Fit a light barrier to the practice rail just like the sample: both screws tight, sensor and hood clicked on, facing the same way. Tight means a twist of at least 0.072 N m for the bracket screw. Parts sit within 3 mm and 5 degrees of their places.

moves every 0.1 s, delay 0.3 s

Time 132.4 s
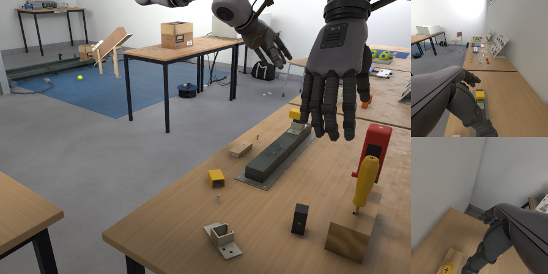C526 R557544367532595503441523422096t515488623i526605624m505606625r484606622l460602603e477474397 L554547473557579476465497406096t515512623i526395624m505394625r484394622l460398603e457503517

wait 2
Rr501490501l500498501
Rr504458494l505476507
Rr505437467l511447495
Rr503450447l512440467
Rr501479458l507463454
Rr500497480l501491467
Rr500499493l499502485
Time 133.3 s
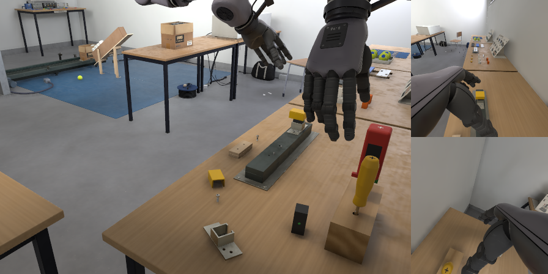C526 R557544367532595503441523422096t515488623i526605624m505606625r488561613l466573609e477474397 L554547473557579476465497406096t515512623i526395624m505394625r484394622l460398603e457503517

Rr500500495l500501494
B501502505
B505508517
Rl500500499 B509515533
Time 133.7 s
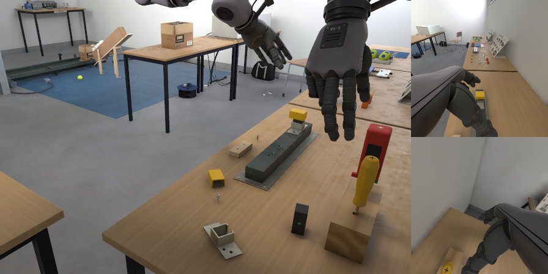C526 R557544367532595503441523422096t515488623i526605624m505606625r489539569l473538563e477474397 L554547473557579476465497406096t515512623i526395624m505394625r484394622l460398603e457503517

B513522548
B516527559
B518530565
B518531568
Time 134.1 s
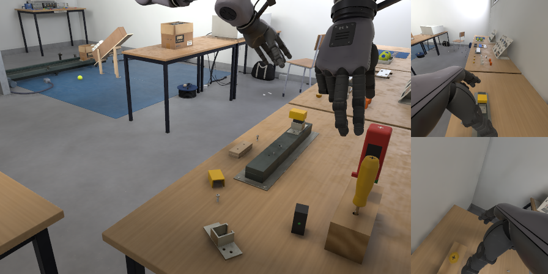C526 R565544375532595505445523420096t515488623i526605624m505606625r489540566l473538560e484474401 L556547481558579479470497405096t515512623i526395624m505394625r484394622l460398603e457503520

B517530565
B515526559
B512521547
B508514531
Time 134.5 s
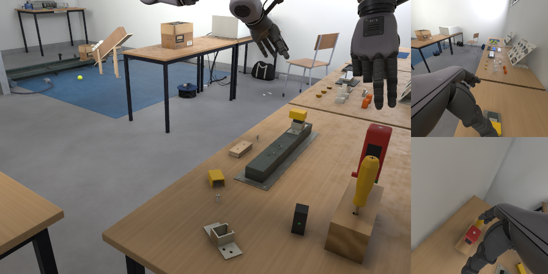C526 R592544409530595511461523411096t515488623i526605624m505606625r489540566l473538559e507474418 L562547511561579490489496401096t515512623i526395624m505394625r484394622l460398603e458503531

B504507515
B503503509
B507505518
B515510534
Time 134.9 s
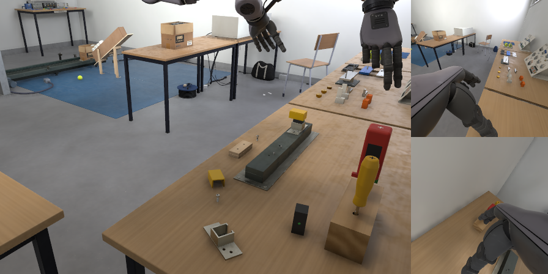C526 R607544438528595515475522406096t515488623i526605624m505606625r489540566l473538559e521474435 L563547535562579499503497400096t515512623i526395624m505394625r484394622l460398603e457503539

B522516550
B525520560
B527522566
B528523567
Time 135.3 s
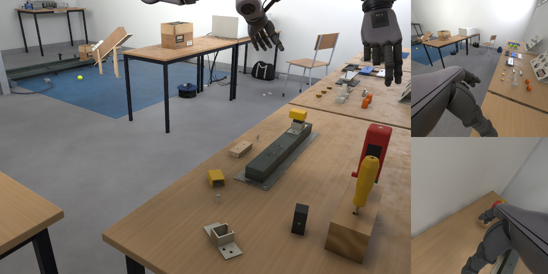C526 R612545449527595517481523404096t515488623i526605624m505606625r489540566l473538559e527474441 L562548542562579503510496401096t515512623i526395624m505394625r484394622l460398603e457503540

B526521563
B523518555
B518514545
B512509529
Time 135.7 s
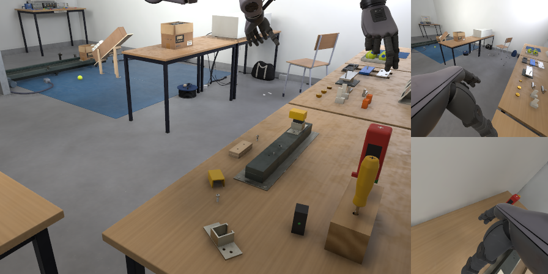C526 R628544487524595522500523403096t515488623i526605624m505606625r489540566l473538559e546474462 L561547569560579515529496404096t515512623i526395624m505394625r484394622l460398603e457503546

B505504512
hold
hold
hold
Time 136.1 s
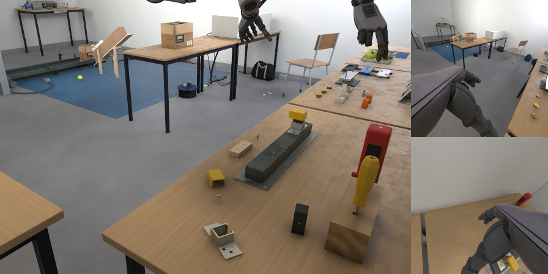C526 R634544515520595525513522403096t515488623i526605624m505606625r489540566l473538559e556474479 L556547588557579523542496409096t515512623i526395624m505394625r484394622l460398603e456503550

hold
hold
R509517487501495496500t500501500i500499500m500499500
R517533474502489492500t500504501i500496501m500495500
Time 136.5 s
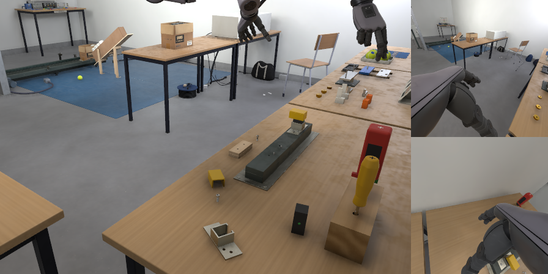C526 R634544516520595525514523404096t515488623i526605624m505606625r489540566l473538559e556474480 L555547587557579523542497409096t515512623i526395624m505394625r484394622l460398603e456503550

R518539465502487490500t500508501i499493501m500492500
R516537466501486489500t500510501i499491501m500490500
R513537463500484487500t500511500i499490500m500489500
R508537460499483486500t500510500i499490500m500489500
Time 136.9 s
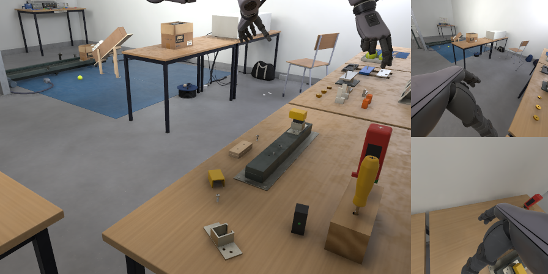C526 R637551510523593528523523405096t515489623i526603625m505605625r489540566l473538559e555478475 L556547588557579523542497409096t515512623i526395624m505394625r484394622l460398603e456503550

R501535458498481484500t500510500i499490500m500489500
R495532457496479483500i499490500m500490500
R483529457495478481500t500506500i500496500m500495500
R473524461495478480500t500505500i500497500m500495500
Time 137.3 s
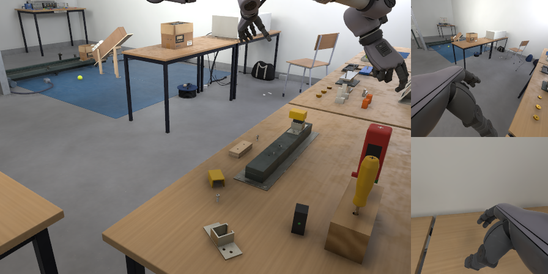C526 R643567495532588534547517413073t515503624i524591626m505591625r489540566l473538559e549489463 L556547588557579523542496409096t515512623i526395624m505394625r484394622l460398603e456503550

R461518466497479480500t500504500i500497500
R454509473500481482500t500503500i500498500m500498500
R449502478502482483500t500514499i499493499m500493499r500501498l500500498
R452496481503483485500t500501500i500499500m500499500r500501500l500499500
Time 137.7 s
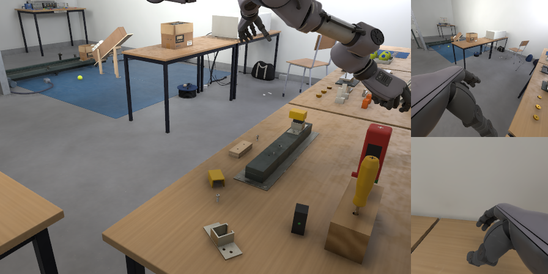C526 R637580477542581540574495433056t515511624i524583626m505582625r489540566l473538559e533501447 L556547588557579523542496409096t515512623i526395624m505394625r484394622l460398603e456503550

R459494484502485488500m500501500l500500501
R466493486501486491500r500500501l500500501
R470492488500487492500
R466492484498484491500
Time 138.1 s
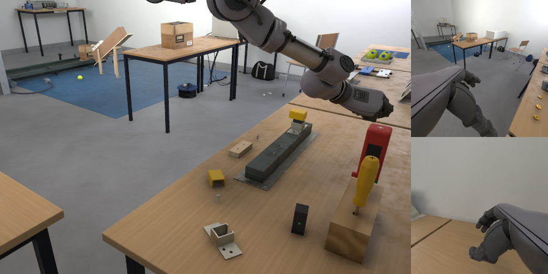C526 R617581468548570553586475455042t515520624i523577625m505576625r489541565l473537558e511507432 L555547588557579523542496409096t515512623i526395624m505394625r484394622l460398603e456503550

R460491478494480489500
R457492473491475488500
R457493471488472488500
R460495469487471489500
